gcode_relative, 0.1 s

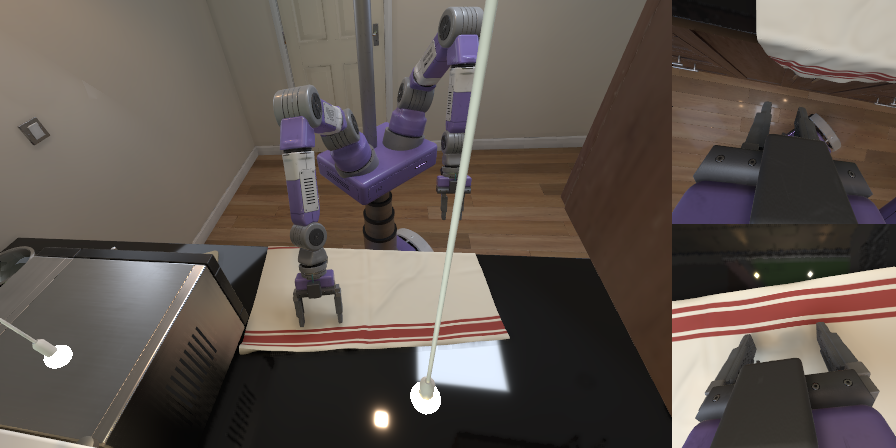R 428 -558 19, 42 -28 -86, -55 -84 0, 88. L 409 -45 43, 34 -34 -88, -71 -71 0, 35. Camera 865 -706 754, -64 35 -68, 58 81 -13

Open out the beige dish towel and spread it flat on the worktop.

G4 P0
